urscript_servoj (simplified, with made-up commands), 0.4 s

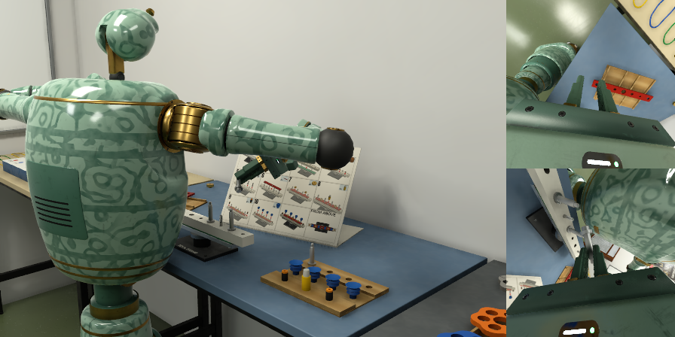R joints 76 70 -78 116 -72 101 -61, 292 -205 217, -55 65 -52, -67 3 74, 11. L joints 92 88 -74 140 141 -121 15, 289 342 228, -1 0 -100, 99 17 -1, 26. Torso joints 357. Base. Camera -916 -1044 586, 81 54 -23, 55 -84 -1
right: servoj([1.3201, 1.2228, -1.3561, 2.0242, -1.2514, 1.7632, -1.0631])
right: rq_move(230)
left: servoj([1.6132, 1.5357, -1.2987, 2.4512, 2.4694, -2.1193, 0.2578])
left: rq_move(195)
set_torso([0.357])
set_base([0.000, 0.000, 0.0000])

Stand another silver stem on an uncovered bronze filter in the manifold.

right: servoj([1.2948, 1.1033, -1.3218, 2.0766, -1.2050, 1.6319, -1.1794])
right: rq_move(255)
left: servoj([1.6154, 1.5362, -1.2970, 2.4514, 2.4737, -2.1219, 0.2593])
set_base([0.000, 0.000, 0.0004])
